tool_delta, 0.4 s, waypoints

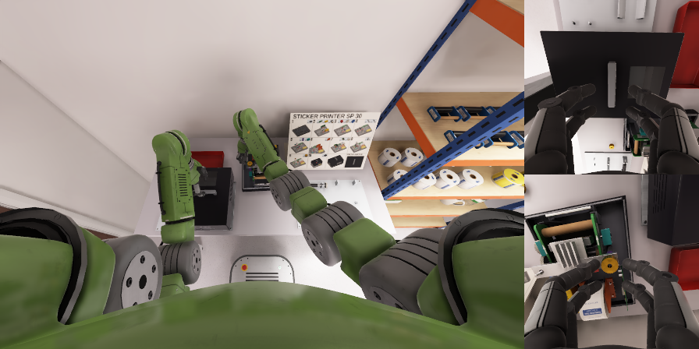R -59 706 486, 0 100 1, -100 0 9, 31, tips 18 -24 147, 18 24 147, -18 23 147, -18 -23 147. L -252 637 313, 0 100 0, 0 0 100, 46, tips 18 31 147, 18 -31 146, -18 -31 147, -18 31 146. Base. Head 0 60. Camera 824, 0 87 50, 100 0 0

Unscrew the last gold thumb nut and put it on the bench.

R502491500500500552499t500500500i500500500m500500500r500500500 L500500500500500500501t500500500i500499500m500499500r500500500 B500500500
